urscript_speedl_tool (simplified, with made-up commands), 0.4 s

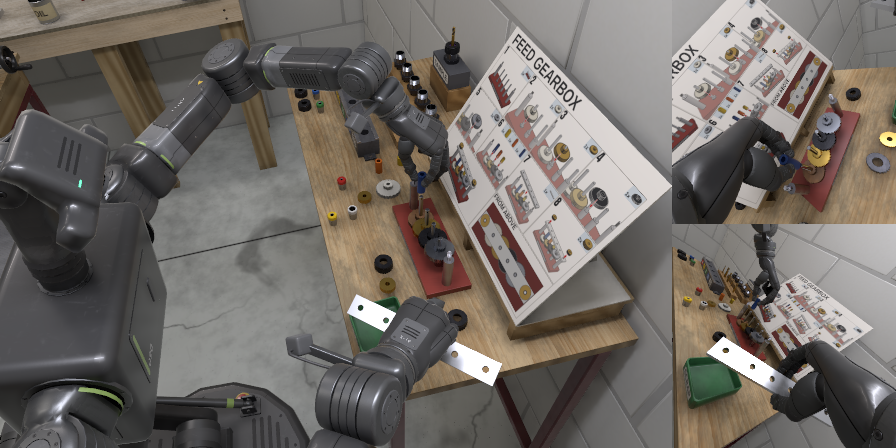R 54 644 352, 20 93 31, 51 -37 77, 26, tips 15 25 124, 24 66 126, 6 67 125, -10 43 56, -22 42 51. L 93 641 674, 0 100 0, -93 0 37, 7, tips 15 -35 124, 24 -55 126, 6 -57 125, -10 -42 56, -22 -42 51. Base. Camera 782, -8 74 66, 99 10 0

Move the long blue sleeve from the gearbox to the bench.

right: speedl(in_tool([0.000, 0.000, 0.000, 0.00, 0.00, 0.00]), a=5)
right: rq_move(225)
right: set_thumb([0.000, 0.000, 0.000])
right: set_index([0.000, 0.000, 0.000])
right: set_middle([0.000, 0.000, 0.000])
right: set_ring([0.000, 0.000, 0.000])
right: set_little([0.000, 0.000, 0.000])
left: speedl(in_tool([-0.051, 0.076, -0.036, 0.00, 0.00, -0.03]), a=5)
left: rq_move(255)
left: set_thumb([0.003, -0.002, -0.002])
left: set_index([0.000, 0.000, 0.000])
left: set_middle([0.000, 0.000, 0.000])
left: set_ring([0.000, -0.003, -0.003])
left: set_little([0.000, 0.000, 0.000])
set_base([0.000, 0.000, 0.000])
